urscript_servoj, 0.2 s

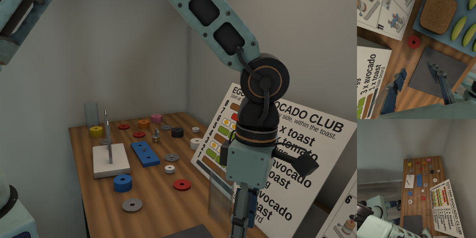R joints 18 32 -28 110 21 44 15, 376 -299 96, -1 1 -100, -96 -29 1, 68. Torso joints 405. Base. Camera 9 -483 452, 68 65 -34, 69 -73 1
servoj([0.3167, 0.5631, -0.4969, 1.9120, 0.3748, 0.7764, 0.2545])
rq_move(129)
set_torso([0.405])
set_base([0.000, 0.000, 0.0000])

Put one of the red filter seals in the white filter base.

servoj([0.4082, 0.6885, -0.4823, 1.7848, 0.4329, 0.7838, 0.2553])
